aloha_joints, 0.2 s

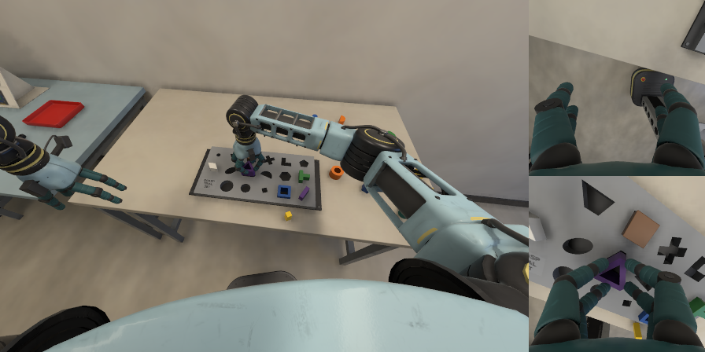R joints 71 10 -79 74 -110 92 -44, 503 -1 57, 0 0 -100, 27 -96 0, 20, tips 20 -18 130, 19 18 131, -19 18 130, -19 -17 130. L joints 87 91 -83 118 -88 94 -63, 378 399 164, 0 0 -100, 0 -100 0, 112, tips 19 66 131, 19 -66 131, -19 -66 131, -19 66 131. Torso joints 730. Base. Camera 124 -7 561, 55 -7 -83, -13 -99 0
[1.522, 1.593, -1.444, 2.066, -1.535, 1.639, -1.096, 1.00, 0.019, 0.066, 0.131, 0.019, -0.066, 0.131, -0.019, -0.066, 0.131, -0.019, 0.066, 0.131, 1.241, 0.178, -1.376, 1.287, -1.919, 1.598, -0.774, 0.18, 0.020, -0.018, 0.130, 0.019, 0.018, 0.131, -0.019, 0.018, 0.130, -0.019, -0.017, 0.130, 0.730, 0.000, 0.000, 0.000]

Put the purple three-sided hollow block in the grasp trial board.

[1.522, 1.592, -1.444, 2.066, -1.535, 1.639, -1.095, 1.00, 0.019, 0.066, 0.131, 0.019, -0.066, 0.131, -0.019, -0.066, 0.131, -0.019, 0.066, 0.131, 1.230, 0.188, -1.347, 1.258, -1.876, 1.591, -0.819, 0.04, 0.019, -0.010, 0.127, 0.019, 0.004, 0.125, -0.019, 0.005, 0.125, -0.019, -0.004, 0.125, 0.730, 0.000, 0.000, 0.000]
